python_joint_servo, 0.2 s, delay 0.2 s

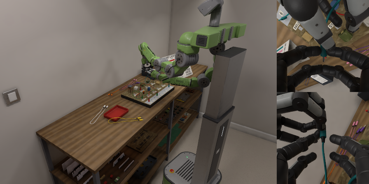R joints -35 -20 49 66 -65 -51 -119, 624 -20 222, 99 -12 -8, -13 -50 -86, 24, tips 18 -21 147, 18 20 146, -18 20 147, -18 -20 146. L joints -17 42 33 34 60 -122 -66, 657 -61 235, 6 -34 -94, 65 73 -22, 6, tips 19 12 131, 18 -10 130, -18 -5 132, -18 6 131. Torso joints 818. Base. Camera -563 1240 921, 64 -61 -47, -69 -72 0
right.servo_j([-0.618, -0.356, 0.850, 1.156, -1.140, -0.883, -2.075])
right.gripper.move(0.024)
right.move_thumb(0.018, -0.021, 0.147)
right.move_index(0.018, 0.020, 0.146)
right.move_middle(-0.018, 0.020, 0.147)
right.move_ring(-0.018, -0.020, 0.146)
left.servo_j([-0.302, 0.735, 0.571, 0.590, 1.049, -2.133, -1.156])
left.gripper.move(0.006)
left.move_thumb(0.019, 0.012, 0.131)
left.move_index(0.018, -0.010, 0.130)
left.move_middle(-0.018, -0.005, 0.132)
left.move_ring(-0.018, 0.006, 0.131)
torso.move(0.818)
base.move(0.000, 0.000, 0.000)

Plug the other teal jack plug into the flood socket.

right.servo_j([-0.621, -0.357, 0.847, 1.157, -1.143, -0.885, -2.068])
right.gripper.move(0.026)
right.move_middle(-0.018, 0.022, 0.146)
right.move_ring(-0.018, -0.021, 0.147)
left.servo_j([-0.301, 0.739, 0.569, 0.587, 1.048, -2.131, -1.157])
left.gripper.move(0.000)
left.move_thumb(0.019, 0.009, 0.129)
left.move_index(0.018, -0.004, 0.126)
left.move_middle(-0.018, 0.003, 0.126)
left.move_ring(-0.018, -0.003, 0.127)
